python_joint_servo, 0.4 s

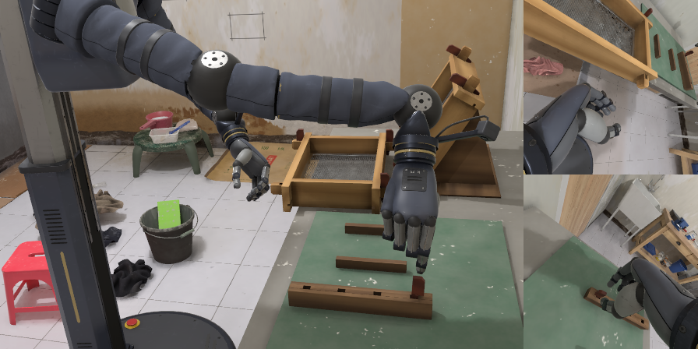R joints 67 30 -58 29 26 -88 101, 640 -529 926, 0 -1 -100, -23 -97 0, 13, tips 15 27 124, 16 66 126, 6 44 74, -10 40 66, -21 40 59. L joints 12 34 -62 108 -147 30 -86, 341 -55 830, -24 -90 -37, -87 3 50, 24, tips 15 -27 124, 21 -67 125, 4 -66 125, -13 -67 122, -28 -69 109. Torso joints 773. Camera 472 -1287 1413, -7 91 -41, 100 4 -8
right.servo_j([1.177, 0.527, -1.004, 0.499, 0.454, -1.544, 1.760])
right.gripper.move(0.013)
right.move_thumb(0.015, 0.027, 0.124)
right.move_index(0.016, 0.066, 0.126)
right.move_middle(0.006, 0.044, 0.074)
right.move_ring(-0.010, 0.040, 0.066)
right.move_little(-0.021, 0.040, 0.059)
left.servo_j([0.204, 0.588, -1.087, 1.885, -2.567, 0.528, -1.502])
left.gripper.move(0.024)
left.move_thumb(0.015, -0.027, 0.124)
left.move_index(0.021, -0.067, 0.125)
left.move_middle(0.004, -0.066, 0.125)
left.move_ring(-0.013, -0.067, 0.122)
left.move_little(-0.028, -0.069, 0.109)
torso.move(0.773)

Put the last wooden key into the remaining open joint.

right.servo_j([1.148, 0.532, -0.999, 0.490, 0.452, -1.511, 1.766])
right.gripper.move(0.009)
right.move_thumb(0.015, 0.029, 0.124)
right.move_index(0.016, 0.064, 0.125)
right.move_middle(0.006, 0.044, 0.075)
right.move_ring(-0.010, 0.040, 0.067)
right.move_little(-0.022, 0.040, 0.058)
left.servo_j([0.205, 0.589, -1.088, 1.885, -2.565, 0.526, -1.503])
